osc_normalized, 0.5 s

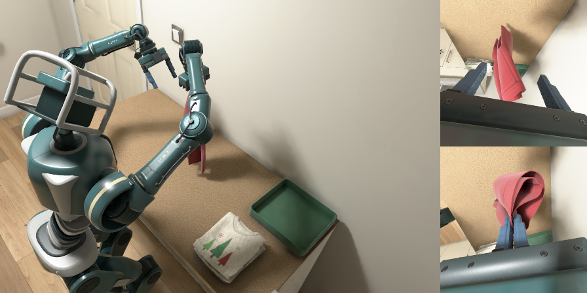R 514 -29 380, 14 1 -99, 99 0 14, 4. L 516 164 361, 11 -58 -81, 99 -1 14, 90. Base. Camera -209 -790 1097, 56 48 -67, 70 -71 9

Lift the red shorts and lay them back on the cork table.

[0.000, 0.000, 0.000, 0.000, 0.000, 0.000, 1.00, 0.000, 0.000, 0.000, 0.000, 0.000, 0.000, -0.64, -0.013, -0.345, 0.000]
